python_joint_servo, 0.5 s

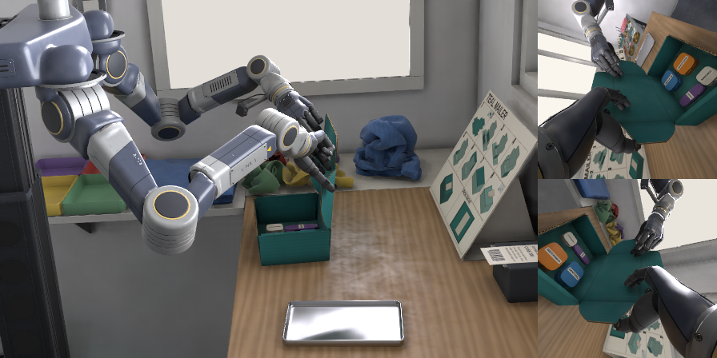R joints 47 61 -77 95 76 -49 -60, 561 -67 195, 58 12 -81, 3 99 17, 68, tips 13 5 124, 23 87 126, 7 88 125, -10 40 66, -22 39 60. L joints 51 51 -59 89 83 -68 -83, 567 154 194, 57 -16 -81, 3 98 -17, 68, tips 12 -5 124, 24 -88 125, 7 -89 125, -10 -40 67, -22 -39 59. Torso joints 621. Base. Camera 340 -1722 810, 6 94 -34, 99 -8 -6
right.servo_j([0.812, 1.056, -1.339, 1.663, 1.335, -0.851, -1.053])
right.gripper.move(0.068)
right.move_thumb(0.013, 0.005, 0.124)
right.move_index(0.023, 0.087, 0.126)
right.move_middle(0.007, 0.088, 0.125)
right.move_ring(-0.010, 0.040, 0.066)
right.move_little(-0.022, 0.039, 0.060)
left.servo_j([0.889, 0.882, -1.033, 1.557, 1.442, -1.186, -1.452])
left.gripper.move(0.068)
left.move_thumb(0.012, -0.005, 0.124)
left.move_index(0.024, -0.088, 0.125)
left.move_middle(0.007, -0.089, 0.125)
left.move_ring(-0.010, -0.040, 0.067)
left.move_little(-0.022, -0.039, 0.059)
torso.move(0.621)
base.move(0.000, 0.000, 0.000)

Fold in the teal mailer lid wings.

right.servo_j([0.841, 0.855, -1.354, 1.839, 0.845, -0.773, -0.485])
right.gripper.move(0.059)
right.move_thumb(0.016, 0.013, 0.125)
right.move_index(0.023, 0.084, 0.126)
right.move_middle(0.006, 0.083, 0.125)
right.move_ring(-0.010, 0.041, 0.064)
right.move_little(-0.021, 0.039, 0.058)
left.servo_j([0.966, 0.680, -1.064, 1.771, 1.194, -1.023, -1.063])
left.gripper.move(0.067)
left.move_thumb(0.018, -0.006, 0.124)
left.move_middle(0.006, -0.088, 0.125)
left.move_ring(-0.010, -0.041, 0.067)
left.move_little(-0.021, -0.039, 0.059)
torso.move(0.620)
